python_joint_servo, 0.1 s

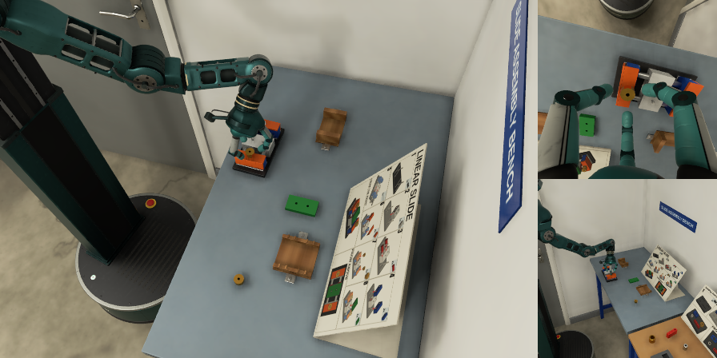R joints -35 42 46 -32 -115 -56, 489 224 96, -2 -1 -100, 11 99 -1, 50, tips 0 -33 152, 29 17 153, -29 17 152. Torso joints 844. Base. Camera 972 -387 1128, -31 44 -84, 87 49 -6
arm.servo_j([-0.614, 0.735, 0.805, -0.556, -2.003, -0.972])
arm.gripper.move(0.050)
arm.move_thumb(0.000, -0.033, 0.152)
arm.move_index(0.029, 0.017, 0.153)
arm.move_middle(-0.029, 0.017, 0.152)
torso.move(0.844)
base.move(0.000, 0.000, 0.000)

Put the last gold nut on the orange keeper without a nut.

arm.servo_j([-0.621, 0.789, 0.699, -0.595, -1.959, -1.102])
